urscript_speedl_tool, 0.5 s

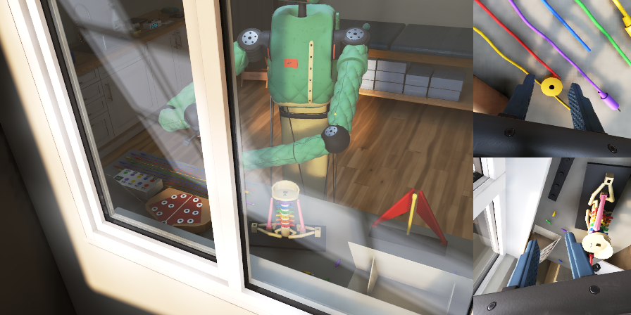R -122 902 1400, 39 85 -35, -2 38 92, 34. L -119 1294 1689, 0 100 0, 100 0 1, 44. Base. Camera 2097, -4 53 85, 100 7 0

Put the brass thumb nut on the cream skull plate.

speedl(in_tool([0.000, 0.000, 0.000, 0.00, 0.00, 0.00]), a=5) # right
rq_move(177) # right
speedl(in_tool([-0.001, 0.000, 0.011, 0.00, 0.00, 0.00]), a=5) # left
rq_move(246) # left
set_base([0.000, 0.000, 0.000])
